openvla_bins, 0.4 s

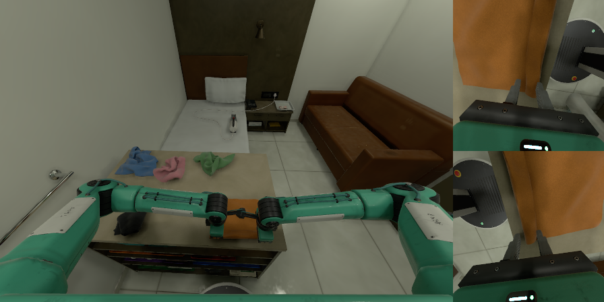R 139 343 629, 0 72 70, 4 -69 72, 34. L -33 335 642, 0 73 69, -5 69 -73, 33. Base. Head 0 42. Camera 1520, 0 -74 -67

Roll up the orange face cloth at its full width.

127 142 130 128 128 128 80 127 146 123 131 128 128 78 128 128 128 128 128
